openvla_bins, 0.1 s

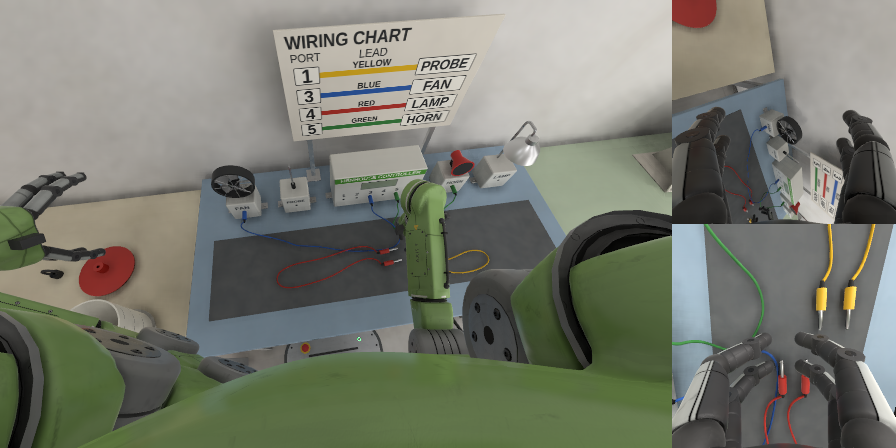R 226 53 781, 15 42 90, 24 86 -44, 25, tips 19 -21 147, 18 20 147, -18 20 147, -18 -20 146. L -485 -14 483, 0 -31 95, 4 -95 -31, 126, tips 18 74 147, 18 -74 147, -18 -74 147, -18 74 147. Base. Head -9 63. Camera 775, 1 -45 -89

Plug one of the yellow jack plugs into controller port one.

129 128 128 128 128 128 49 128 128 128 128 128 128 128 128 128 128 128 128 130 128 127 128 128 128 255 128 128 128 128 128 128 128 128 128 128 128 128 120 110 128 128 128
